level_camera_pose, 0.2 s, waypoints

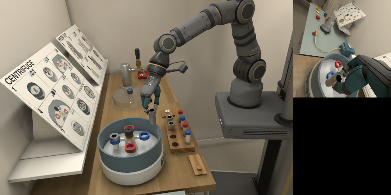R -14 366 596, 1 100 0, -65 0 -76, 14, tips 13 21 104, 12 57 105, 6 37 53. Base. Camera 563, -4 47 88, 100 9 0
R496591399501600500435500424014t500500500i500500500m500500500 B500500500

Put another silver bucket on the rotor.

R492592395500600500435500424000t500510498i501491498
